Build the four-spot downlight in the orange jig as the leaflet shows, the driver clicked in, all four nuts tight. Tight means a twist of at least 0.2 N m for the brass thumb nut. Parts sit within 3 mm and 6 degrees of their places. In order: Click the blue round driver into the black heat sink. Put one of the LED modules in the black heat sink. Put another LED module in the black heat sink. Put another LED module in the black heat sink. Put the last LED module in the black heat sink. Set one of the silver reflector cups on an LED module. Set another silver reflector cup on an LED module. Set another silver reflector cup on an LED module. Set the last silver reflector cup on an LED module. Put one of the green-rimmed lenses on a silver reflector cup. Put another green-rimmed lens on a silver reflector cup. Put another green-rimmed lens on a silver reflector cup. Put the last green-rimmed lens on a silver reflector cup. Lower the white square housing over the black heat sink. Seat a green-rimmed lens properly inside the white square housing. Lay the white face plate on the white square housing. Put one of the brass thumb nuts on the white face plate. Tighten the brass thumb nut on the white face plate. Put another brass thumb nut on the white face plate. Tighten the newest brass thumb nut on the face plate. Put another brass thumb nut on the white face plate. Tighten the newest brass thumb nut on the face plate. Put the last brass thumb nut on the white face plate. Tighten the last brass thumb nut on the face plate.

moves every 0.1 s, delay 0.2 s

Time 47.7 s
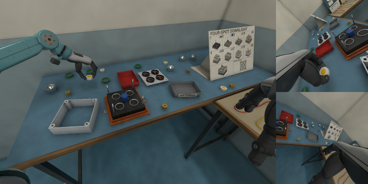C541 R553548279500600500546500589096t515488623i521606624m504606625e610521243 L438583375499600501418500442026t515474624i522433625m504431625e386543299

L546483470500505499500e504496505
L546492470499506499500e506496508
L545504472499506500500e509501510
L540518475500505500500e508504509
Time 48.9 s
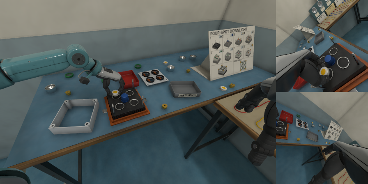C541 R553549280500600500546500589096t515488623i521606624m504606625e610522243 L473592353500600500410500457026t515474624i522433625m504431625e391545305

hold
L501502499
L501505499
L501506499
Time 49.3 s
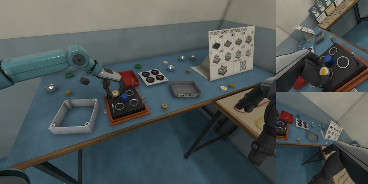C541 R553549280500600500546500589096t515488623i521606624m504606625e610522243 L474593353500600500410500457026t516474624i521433625m504431625e391546305

L501506500
L501506500
L500506500
L500504500
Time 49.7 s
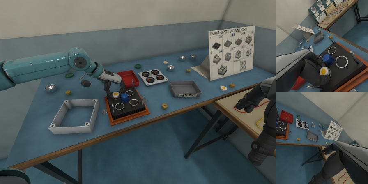C541 R553549280500600500546500589096t515488623i521606624m504606625e610522243 L474595352500600500410500457026t516474624i521433625m504431625e391546305

L500502501
hold
L500501500
Lt500490498
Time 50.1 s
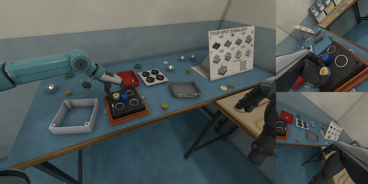C541 R553549280500600500546500589096t515488623i521606624m504606625e610522243 L474596353500600500410500457026t516474624i521433625m504432625e391546305

hold
hold
L500502500t500495499i500503500m500501500
L500503499t501500500i500499500m500500501
Lt500501500m500499500
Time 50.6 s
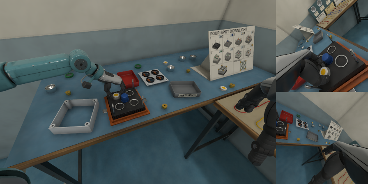C541 R553549280500600500546500589096t515488623i521606624m504606625e610522243 L474596353500600500410500457026t515474624i521433625m504432625e391546305

L500502499t500501500i500498500m500498500
Lt500502500i500498500m500497500
L500500499t500503500i500497500m500496501
L500499499t500507500i500494500m500491501
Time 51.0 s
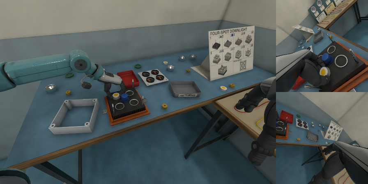C541 R553549280500600500546500589096t515488623i521606624m504606625e610522243 L474596353500600500410500457029t515476624i521431625m504431624e391546305

L499496500t500506500i500494500m501490501
L498485500500499500500m501495500
L496473498
L490464494500497500500m500501500
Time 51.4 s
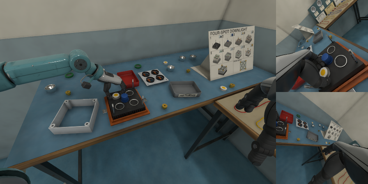C541 R553549280500600500546500589096t515488623i521606624m504606625e610522243 L474596352500600500410500457042t515481624i521426625m504423625e391546305

L484460491500495500500
L479459490500494500500m500501500
L477462489500494500500
L478469489499495500500
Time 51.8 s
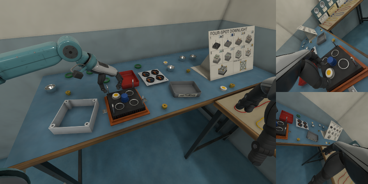C541 R553549280500600500546500589096t515488623i521606624m504606625e610522243 L470582350500600500412500453044t515483624i521424625m504422625e388543302

L480477491499496500500
L485489494
L491499496500499500500
L496503498
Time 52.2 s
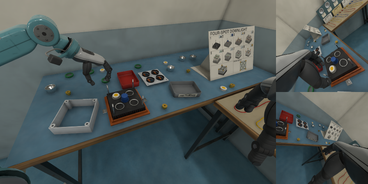C541 R553549280500600500546500589096t515488623i521606624m504606625e610522243 L460568345500600500416500446044t515483624i521424625m504423625e382540294

hold
hold
hold
B502499500
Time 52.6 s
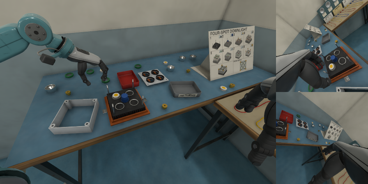C541 R553549280500600500546500589096t515488623i521606624m504606625e610522243 L458568345500600500416500446044t515483624i521424625m504423625e381540292

B509496499
B519491497
B528486496
B537481495
B544478494
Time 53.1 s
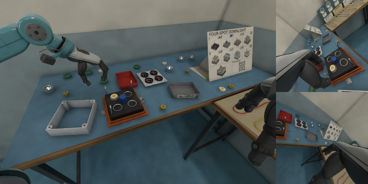C541 R553548280500600500546500589096t515488623i521606624m504606625e611522243 L458568345500600500416500446044t515483624i521424625m504423625e382540293

B550475494
B554473493
B557471492
B558471492
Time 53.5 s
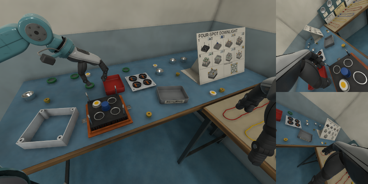C541 R553549280500600500546500589096t515488623i521606624m504606625e610522243 L458569345500600500416500446044t515483624i521424625m504423625e381540292

B558471492
B555472493
B551475493
B546477494
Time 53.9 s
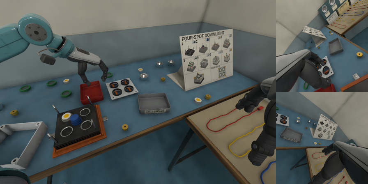C541 R553549280500600500546500589096t515488623i521606624m504606625e610522243 L458569345500600500416500446044t515483624i521424625m504423625e381540292

B540480495
B532484496
B523489497
B513494498
